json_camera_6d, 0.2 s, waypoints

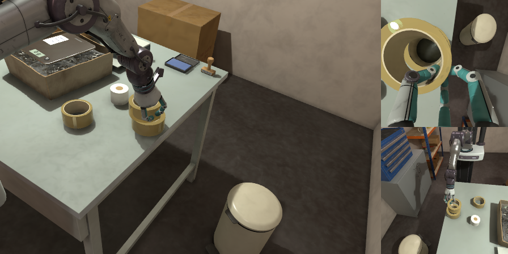R -114 -40 880, 8 55 83, 61 63 -48, 12, tips 0 -16 122, 9 5 120, -11 6 121. Camera 641, 14 -76 -64
{"arm": {"position": [-0.114, -0.040, 0.880], "rotation": [0.786, -0.548, 0.285, 0.613, 0.629, -0.478], "gripper": 0.012, "thumb": [0.000, -0.016, 0.122], "index": [0.009, 0.005, 0.120], "middle": [-0.011, 0.006, 0.121]}}

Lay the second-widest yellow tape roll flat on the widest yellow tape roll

{"arm": {"position": [-0.105, -0.032, 0.898], "rotation": [0.787, -0.551, 0.278, 0.611, 0.634, -0.473], "gripper": 0.001, "thumb": [0.000, 0.002, 0.112], "index": [0.002, -0.007, 0.114], "middle": [-0.002, -0.007, 0.113]}}
